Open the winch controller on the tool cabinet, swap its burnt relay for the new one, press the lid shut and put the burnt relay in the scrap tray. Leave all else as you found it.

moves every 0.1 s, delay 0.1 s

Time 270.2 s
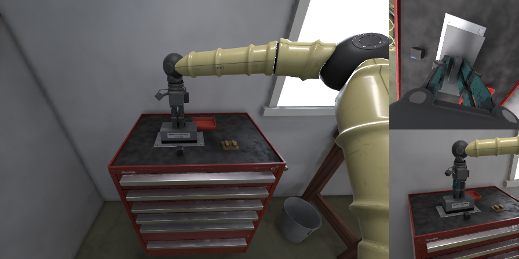C532 R484579394499600500497500600033e590512337

R503478482
R504492467
R505508458
R505519456e516492488
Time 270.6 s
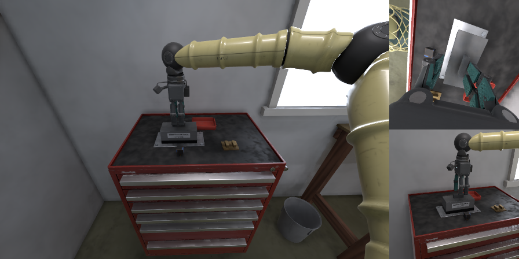C532 R486573384499600500497500600056e596508332

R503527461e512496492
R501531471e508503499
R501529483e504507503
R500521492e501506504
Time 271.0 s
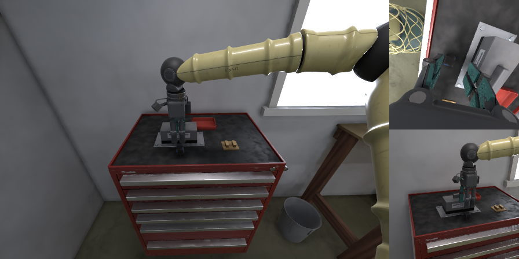C532 R487585369499600501497499600056e599507330

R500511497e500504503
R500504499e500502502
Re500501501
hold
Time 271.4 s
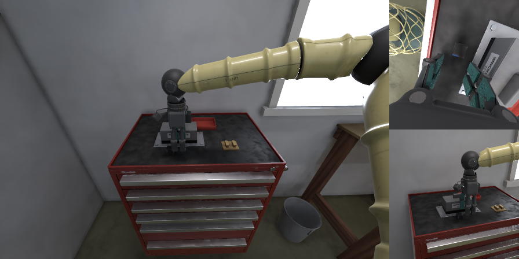C532 R487589368499600500497500600056e599508331

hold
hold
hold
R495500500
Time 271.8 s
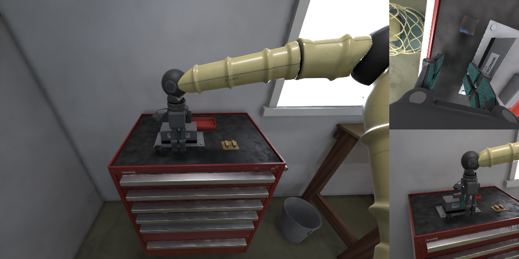C532 R487589368499600500497500600056e599508331

R489500500
R480500500
R472500500
R469499499
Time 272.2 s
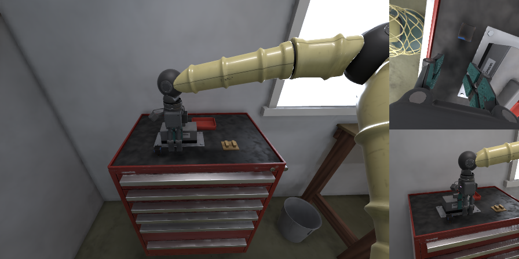C532 R481590368499600500497500600056e592508334

R471499498
R479499498
R487500499
R494500500
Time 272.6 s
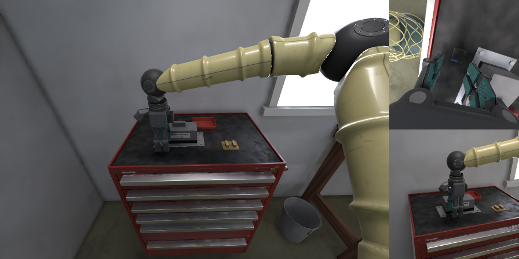C532 R470589367500600500497500600056e583507336

hold
hold
hold
R495502500500500500488
R491505501
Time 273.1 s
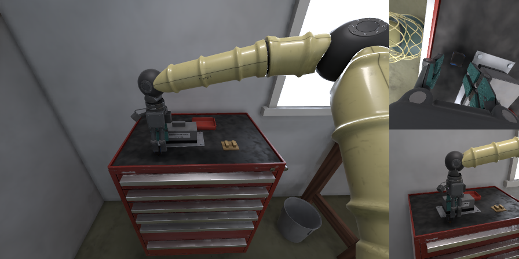C532 R469589367499600500497500600056e582507336

R489512501
R491518502500499500500
R495517501
R498511500
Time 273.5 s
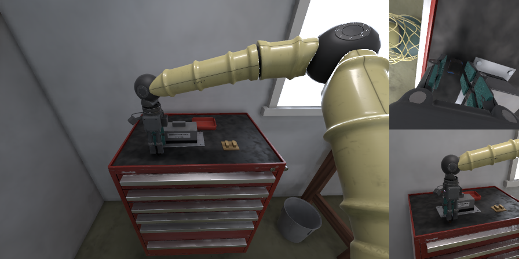C532 R465595368500600500496500600044e578510339

R499505499
hold
hold
R500500500500500500460
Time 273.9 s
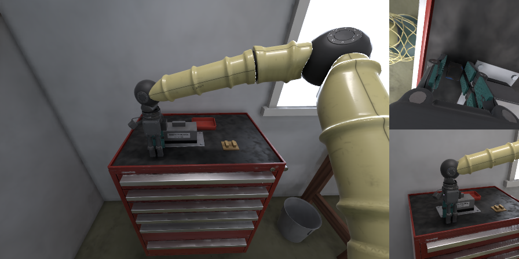C532 R464598368499600500496500600044e578511339

R500499499500500500460
R500499499500500500463
R500500500
R500499500
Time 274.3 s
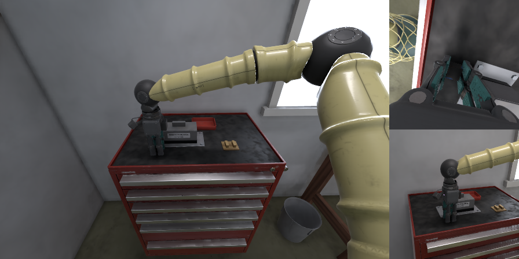C532 R465597368499600500496500600027e578511339

R500495500
R500489500
R500481500
R499477500
